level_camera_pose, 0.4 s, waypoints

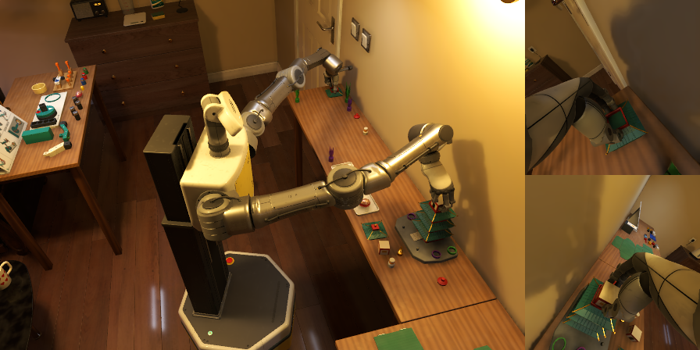R 511 1020 927, 12 99 2, 21 -1 -98, 39, tips 14 23 134, 26 78 136, 7 78 136, -11 47 60. L 299 1185 1941, 12 99 1, 13 0 -99, 40, tips 14 -23 134, 25 -78 136, 7 -79 136, -11 -43 71. Base. Camera 1995, -5 68 73, 100 8 0
R628755482512599502521499402039t500500500i500500500m500500500r500500500 L575796735512599501513500401040t500500500i500500500m500500500r500500500 B500500500

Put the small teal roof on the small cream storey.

R628755482512599502521499402051t499495500i500506500m500506500r500497506 L575796735512599501513500401023t501488497i500504499m500504499r500500497
